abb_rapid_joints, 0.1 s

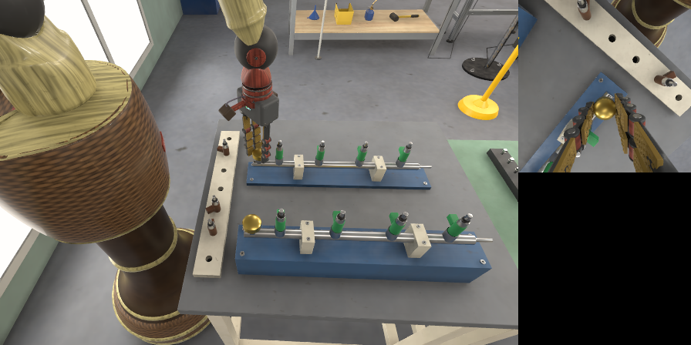R joints 18 14 46 104 0 16 -38, 440 -130 98, 0 0 -100, -36 93 0, 34. Torso joints 418. Base. Camera 286 -631 631, 19 62 -76, 95 -32 -2
MoveAbsJ [17.7,14.0,45.9,103.6,-0.1,16.3,-38.5], vmax, fine, tool0;
g_MoveTo 33.7;
Set_torso [418.3];
Set_base [0.0,0.0,0.0];

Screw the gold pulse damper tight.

MoveAbsJ [17.8,13.9,46.0,103.7,0.2,16.4,-7.8], vmax, fine, tool0;
g_MoveTo 24.0;
Set_base [0.1,-0.1,0.0];
